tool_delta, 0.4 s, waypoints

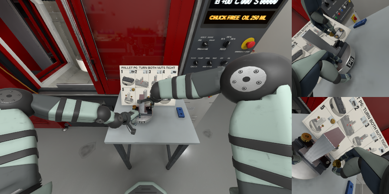R 43 456 414, 2 100 -1, 0 1 100, 10, tips 13 24 104, 13 55 105, 5 38 53, -9 36 47. L -53 530 343, 17 98 11, -46 18 -87, 27, tips 13 -13 104, 13 -68 105, 5 -37 62, -8 -34 55. Base. Head 0 43. Camera 1480, 0 69 73, 100 0 0

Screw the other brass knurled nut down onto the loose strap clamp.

R504504506500500501490t501515495i502485496m500500500r500500500 L498505511495500499497t500500500i500508500m500500498r500500499 B500500500 E499500
